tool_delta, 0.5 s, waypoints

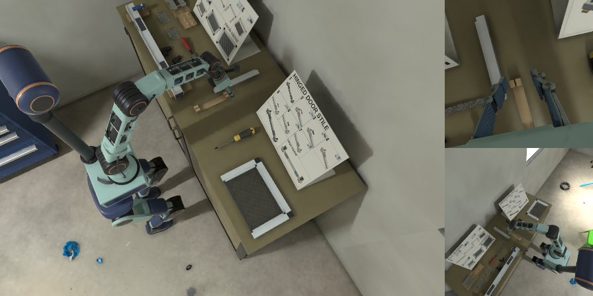R 20 1271 791, 28 95 15, 45 1 -89, 55. Base. Camera 1355, -1 93 37, 100 1 0

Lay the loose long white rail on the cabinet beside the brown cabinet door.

R544428533500504500500 B500500500
